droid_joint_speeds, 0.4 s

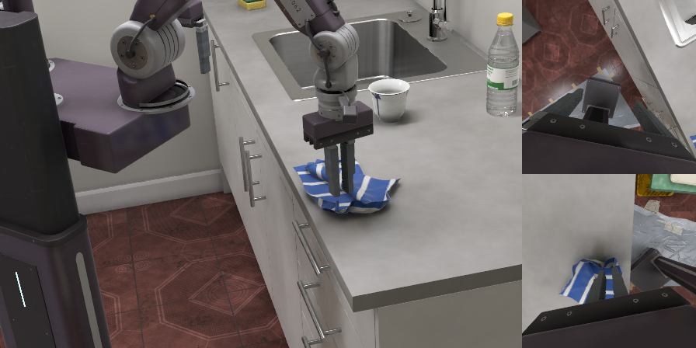R joints 84 36 108 0 36 38, 101 -555 54, 0 0 -100, -84 54 0, 15. L joints -36 24 109 0 47 36, 343 -23 128, 0 0 -100, 0 -100 0, 110. Torso joints 733. Camera -1067 -1239 787, 72 53 -46, 55 -83 -9

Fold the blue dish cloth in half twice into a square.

[-0.04, -0.02, -0.04, -0.01, 0.06, 0.16, 0.86, 0.00, 0.00, 0.00, 0.00, 0.00, 0.00, 0.00, 0.000]
